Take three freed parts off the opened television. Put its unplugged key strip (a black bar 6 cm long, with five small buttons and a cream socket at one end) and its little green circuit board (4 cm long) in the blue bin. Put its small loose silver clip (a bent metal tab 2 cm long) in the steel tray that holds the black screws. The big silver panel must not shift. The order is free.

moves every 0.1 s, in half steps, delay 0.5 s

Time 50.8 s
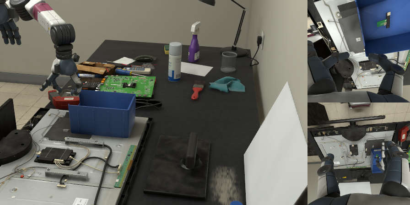C526 R374617599500600500515500599126t500425645i523574647m500574647r477574647e314566548 L418673629498600498595501469043t500532629i523397629m500471630r477402633e370602692

L491520495495430496500
L494518495495430496500
L495520496495430496500
L495522496495430496500
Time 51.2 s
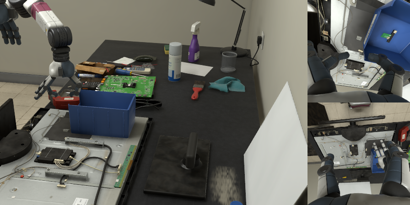C526 R374617599500600500515500599126t500425645i523574647m500574647r477574647e314566548 L416677628501600494598501521043t500532629i523397629m500471630r477402633e368599693

L492522496496430498500
L492528496496434498500
L495538496496442498500
L498558497498462497500
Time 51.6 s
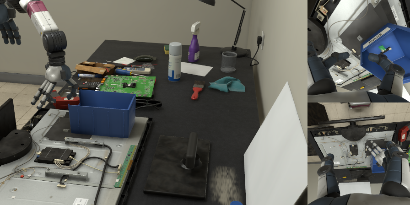C526 R374617599500600500515500599126t500425645i523574647m500574647r477574647e314565548 L414681627507599493574500567043t500532629i523397629m500471630r477402633e365594691

L500576500499484498500
L501572502
L505554504
L506530501
